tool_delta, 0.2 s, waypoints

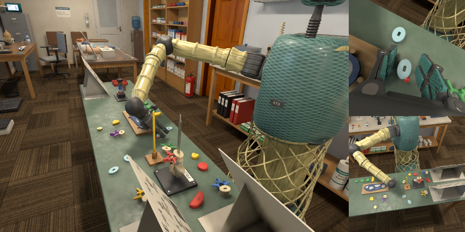R -52 544 934, 52 76 39, 60 0 -80, 51. Base. Camera 1316, 2 44 90, 100 -3 0

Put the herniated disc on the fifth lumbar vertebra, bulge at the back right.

R499500502500499501475 B500500501
